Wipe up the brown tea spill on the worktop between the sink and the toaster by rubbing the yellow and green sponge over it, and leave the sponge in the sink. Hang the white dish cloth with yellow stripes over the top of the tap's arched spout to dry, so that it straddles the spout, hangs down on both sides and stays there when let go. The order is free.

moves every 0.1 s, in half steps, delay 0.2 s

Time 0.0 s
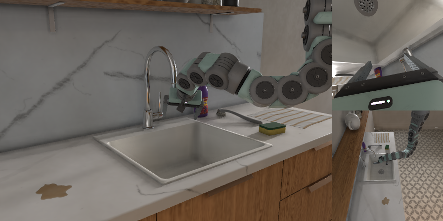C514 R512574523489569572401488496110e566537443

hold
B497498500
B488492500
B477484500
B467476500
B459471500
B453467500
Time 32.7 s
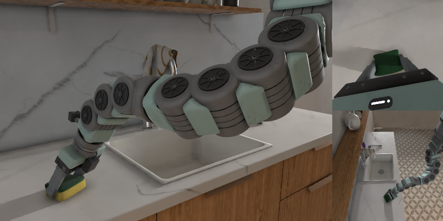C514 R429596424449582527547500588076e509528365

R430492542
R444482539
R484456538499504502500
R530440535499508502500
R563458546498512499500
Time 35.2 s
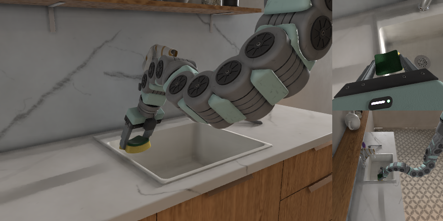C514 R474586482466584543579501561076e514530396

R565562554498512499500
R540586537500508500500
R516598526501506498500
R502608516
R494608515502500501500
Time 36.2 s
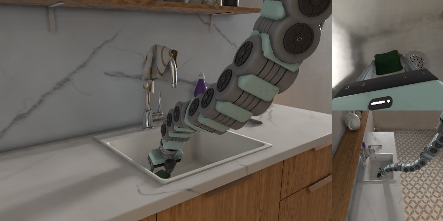C514 R489630500473585546586500551076e527545417

R496534495
R497518501
hold
R498500499
hold
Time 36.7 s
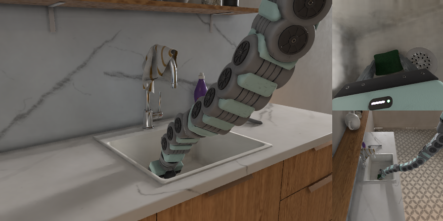C514 R489639500473584546586500551076e529547423

R498500499500500500531
hold
hold
hold
hold
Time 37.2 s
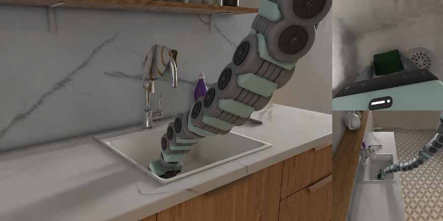C514 R489638500473584546586500551086e529547422

hold
R500496500
R502470501
R502440501
R503416495
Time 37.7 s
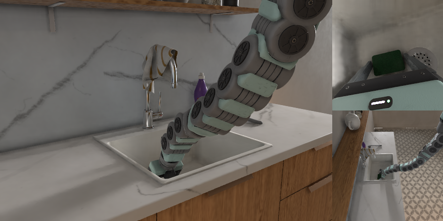C514 R489637500473585546586500551107e529547422

R508404488e478472454
R511400481
R514400480
R513400477
R516398477
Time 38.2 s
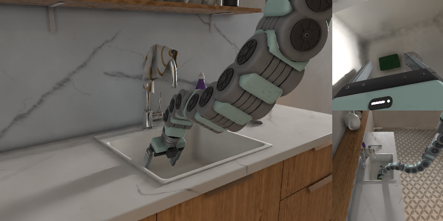C514 R491613497472584546586500551107e525542411

R514402476498500499500
R513408477
R509428487
R507452490
R502476497
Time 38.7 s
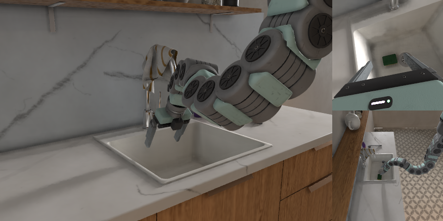C514 R495587490472584546586500552107e523533402

hold
hold
hold
hold
hold
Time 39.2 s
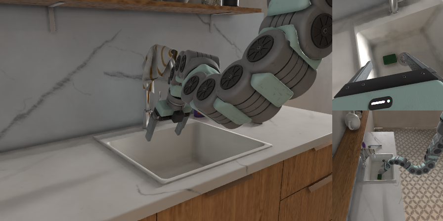C514 R496583489473585546586500551107e522531402

hold
hold
hold
hold
hold
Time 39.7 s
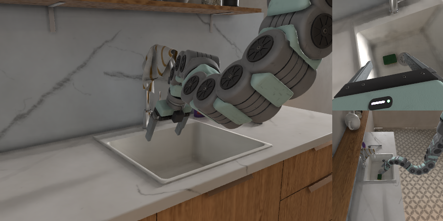C514 R496583489473585546586500551107e522531402

hold
hold
hold
hold
hold
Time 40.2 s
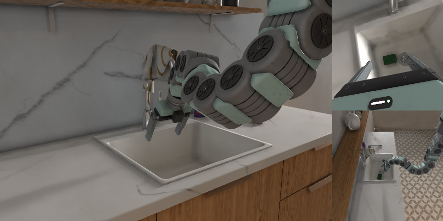C514 R496583489473585546586500551107e522531402

hold
hold
hold
hold
hold
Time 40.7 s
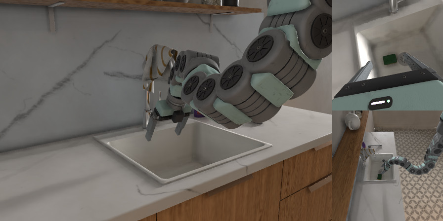C514 R496583489473585546586500551107e522531402

done
